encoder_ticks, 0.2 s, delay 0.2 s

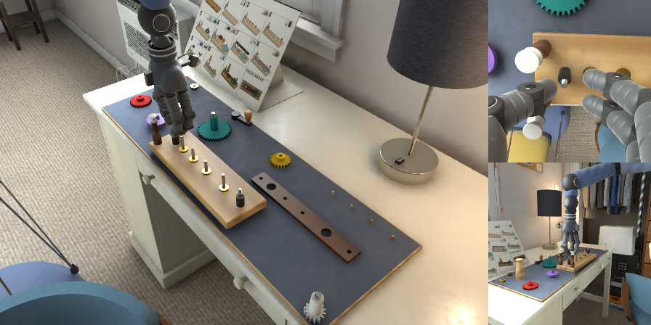R joints 103 33 -117 122 -68 -2 -103, 616 -131 106, 0 -1 -100, 16 -99 1, 27, tips 0 -25 177, 15 24 178, -15 26 178. Torso joints 707. Base. Camera 403 -948 701, 33 67 -66, 89 -45 -1
3218,2429,719,3438,1272,2030,871,27,0,-25,177,15,24,178,-15,26,178,707,0,0,2048

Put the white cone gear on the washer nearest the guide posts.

3252,2533,698,3443,1256,2048,907,29,0,-26,177,15,25,178,-15,26,178,705,0,0,2048
